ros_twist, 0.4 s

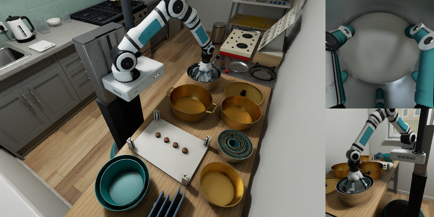R 299 522 42, 0 0 -100, 16 99 0, 136, tips 0 -76 147, 72 -23 147, 45 61 147, -45 61 147, -72 -24 147. Base. Camera 706 -472 835, -43 52 -74, 79 61 -3

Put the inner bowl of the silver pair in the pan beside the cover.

twist: {linear: {x: 0.000, y: 0.000, z: 0.000}, angular: {x: 0.00, y: 0.00, z: 0.00}}
gripper: {position: 0.158}
thumb: {thumb_x: 0.000, thumb_y: -0.097, thumb_z: -0.046}
index: {index_x: 0.098, index_y: -0.033, index_z: -0.046}
middle: {middle_x: 0.060, middle_y: 0.084, middle_z: -0.045}
ring: {ring_x: -0.060, ring_y: 0.084, ring_z: -0.045}
little: {little_x: -0.099, little_y: -0.033, little_z: -0.045}
cmd_vel: {linear: {x: 0.000, y: 0.000}, angular: {z: 0.000}}
